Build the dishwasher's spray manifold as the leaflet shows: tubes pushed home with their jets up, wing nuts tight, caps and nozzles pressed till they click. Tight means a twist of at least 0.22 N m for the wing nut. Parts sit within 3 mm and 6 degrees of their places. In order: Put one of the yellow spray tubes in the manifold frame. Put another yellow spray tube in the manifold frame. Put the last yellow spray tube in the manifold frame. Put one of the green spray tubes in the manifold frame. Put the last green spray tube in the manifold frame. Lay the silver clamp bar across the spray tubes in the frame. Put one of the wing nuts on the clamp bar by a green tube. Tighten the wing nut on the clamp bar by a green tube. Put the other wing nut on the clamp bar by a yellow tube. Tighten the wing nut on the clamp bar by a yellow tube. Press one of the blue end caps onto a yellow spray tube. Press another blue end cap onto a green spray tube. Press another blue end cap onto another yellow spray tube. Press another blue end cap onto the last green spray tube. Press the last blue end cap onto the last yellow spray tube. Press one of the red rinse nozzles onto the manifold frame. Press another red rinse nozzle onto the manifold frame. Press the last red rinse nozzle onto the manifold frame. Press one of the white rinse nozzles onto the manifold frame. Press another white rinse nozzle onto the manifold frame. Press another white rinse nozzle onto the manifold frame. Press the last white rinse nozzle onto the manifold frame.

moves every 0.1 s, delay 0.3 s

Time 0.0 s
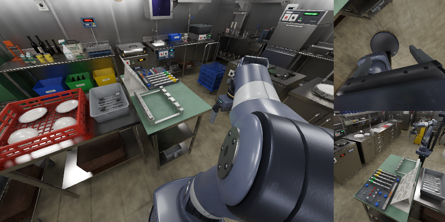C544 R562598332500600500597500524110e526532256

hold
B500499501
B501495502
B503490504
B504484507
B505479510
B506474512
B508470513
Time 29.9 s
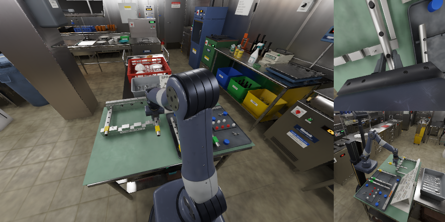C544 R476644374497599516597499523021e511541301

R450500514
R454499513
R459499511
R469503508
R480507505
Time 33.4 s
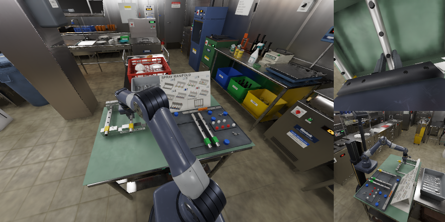C544 R433654385496599516597500523021e486562317

R501504499
R501503499
R501501500
R501500502
R501499502
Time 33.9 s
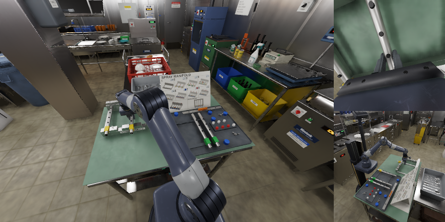C544 R433658385496599516597500523021e486563317

R501499502
R500498503
R500498503
R500498504
R500498505
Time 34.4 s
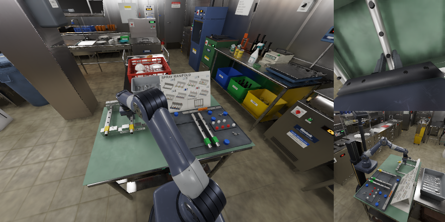C544 R433658386496599516597500523021e485565318

R500498505
R501499504
R501498504
R501498504
R500498505
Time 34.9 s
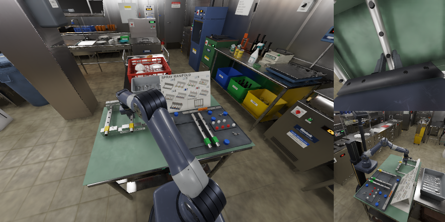C544 R432659389496599516597500523021e485567320

R500498505
R500498505
R500498504
R501498499
hold
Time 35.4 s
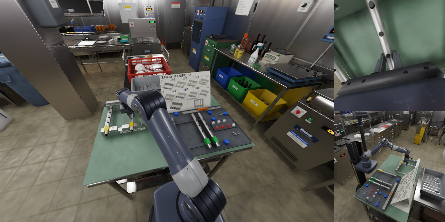C544 R432659392496599516597500523021e484569322

hold
R502498500
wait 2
R501499500500500500514
R501499500500500500513
R502499499
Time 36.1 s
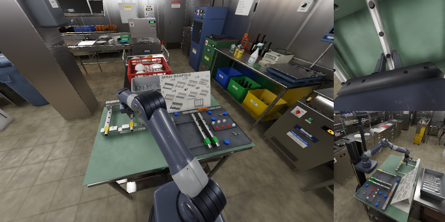C544 R432659392496599516597500523021e484569322

hold
R501498499
R501490499
R502481499
R506473497
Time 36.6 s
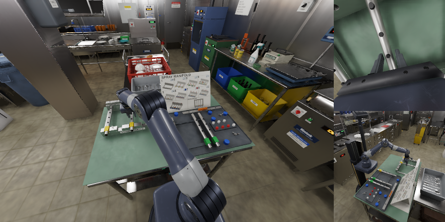C544 R432658392496599516597500523034e484569322

R511471494
R520478490499500500500
R529486486498500500500
R538493481498500500500
R545497478498500499500
